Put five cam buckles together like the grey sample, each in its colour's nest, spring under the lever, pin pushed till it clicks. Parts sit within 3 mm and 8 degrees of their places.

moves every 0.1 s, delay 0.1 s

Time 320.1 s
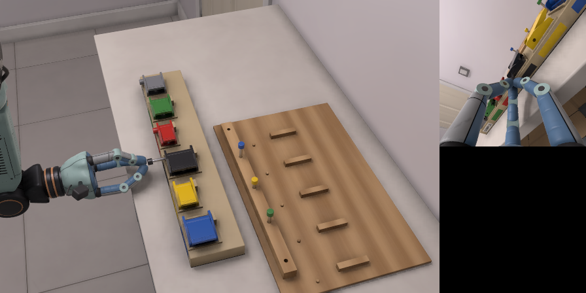C546 R460688416596499528501600501000t500493647i507505648m492505647e412603387

R501500501t500507496i492495495m508495495
R502500501t500516491i481489487m518489487
R503500501t500523485i473484477m527484478
R504500501t500525484i471483475m528483476
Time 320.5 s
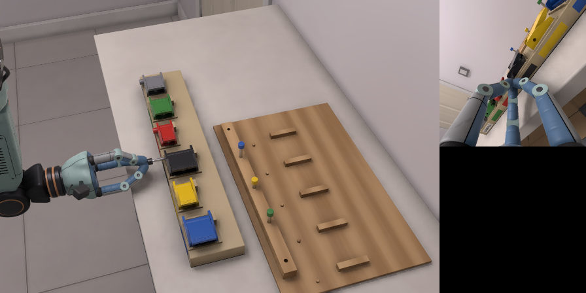C546 R461688416596499528501600501000t500495647i506504647m494504647e412603387

R506500502t500524484
R507500502
R508500502
R507500502
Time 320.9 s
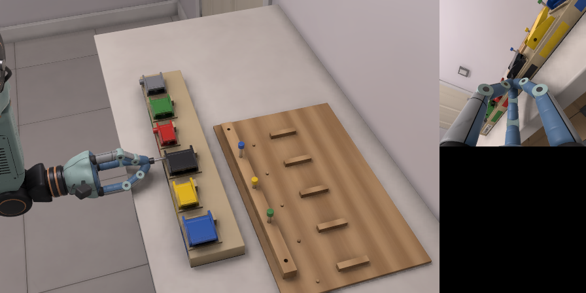C546 R462688417596499528500600501000t500495647i505504647m494504647e414603387

R506500502
R506499502
hold
hold
